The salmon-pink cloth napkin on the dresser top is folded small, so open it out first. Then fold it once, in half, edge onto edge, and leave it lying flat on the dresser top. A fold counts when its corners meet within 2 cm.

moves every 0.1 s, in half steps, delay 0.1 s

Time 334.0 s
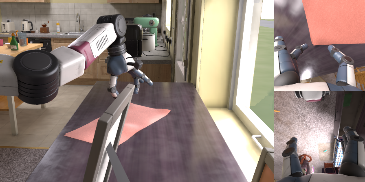C516 R311538296500600500600500496126t500425645i523574647m500574647r477574647e250463344 L489570485519597514429523434063t500538647i523403634m500457648r477402633e441539411

L449450517494500508500m500497499
L449458517494500508500i500497497
L458466512495500507500
L468474509497500505500
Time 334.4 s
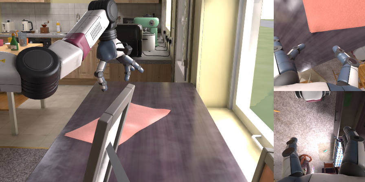C516 R311538296500600500600500495126t500425645i523574647m500574647r477574647e250463344 L479560488514599510428517433079t500549645i523398630m500452647r477398630e440538418

L478482508495500504500
L488492505497500503500
hold
hold
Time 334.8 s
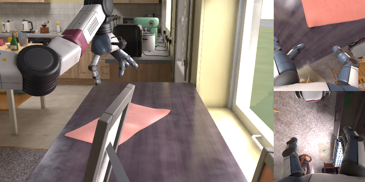C516 R311538296500600500600500496126t500425645i523574647m500574647r477574647e250463344 L475557490511599508427514433079t500549645i523398629m500452647r477398630e439538422

hold
L483486504506498492500t500508500m500492500
L464472510513498484500t500514500m500484500
L445460512519496479500t500517501m500481500
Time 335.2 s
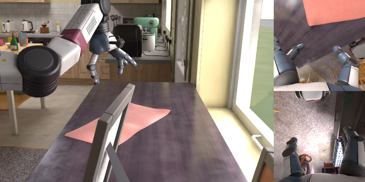C516 R311538296500600500600500496126t500425645i523574647m500574647r477574647e250463344 L473555490515598512428519433086t500552645i523398629m500448647r477398630e439538421

L435454516523496475500e514484452
L428452517524496472500t500510500e514474452
L425452516525494474500t500506499e508480467
L428450517525492474500e504492481
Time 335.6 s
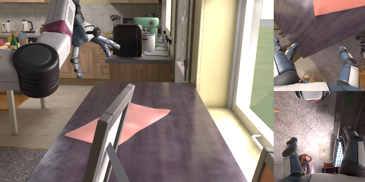C516 R311539296500600500600500496126t500425645i523574647m500574647r477574647e250463344 L460545494533590527436543436118t500568646i523398629m500432647r477398630e442535411

L430450517525494474500t500501499
L439458518522496476500
L449466514517496480500
L464474510514496486500t500501500
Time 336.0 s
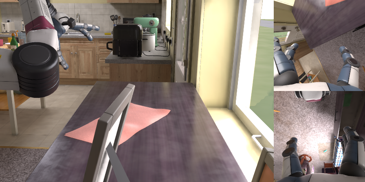C516 R311538296500600500600500496126t500425645i523574647m500574647r477574647e250463344 L446536498548577543449564443119t500569645i523397629m500432647r477398630e442535411

L472482508509498489500
L485490504
L494496502502498499500
hold
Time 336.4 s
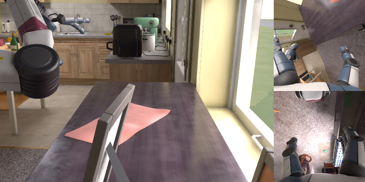C516 R311538296500600500600500496126t500425645i523574647m500574647r477574647e250463344 L441532499552571548454570446120t500570645i523397629m500432647r477398630e441536414

L502500499500500500500
hold
hold
hold
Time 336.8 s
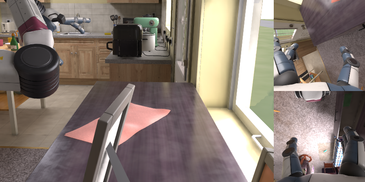C516 R311538296500600500600500496126t500425645i523574647m500574647r477574647e250463344 L441532499552571548454570446120t500570645i523397629m500432647r477398630e441536413

hold
hold
hold
hold
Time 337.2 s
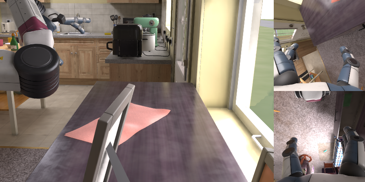C516 R311538296500600500600500496126t500425645i523574647m500574647r477574647e250463344 L441532499552571548454570446120t500570645i523397629m500432647r477398630e441536413

hold
hold
hold
hold
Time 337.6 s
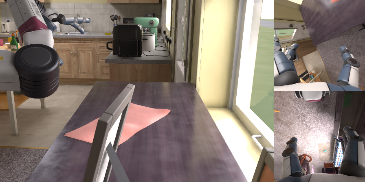C516 R311538296500600500600500496126t500425645i523574647m500574647r477574647e250463344 L441532499552571548454570446120t500570645i523397629m500432647r477398630e441536413

done
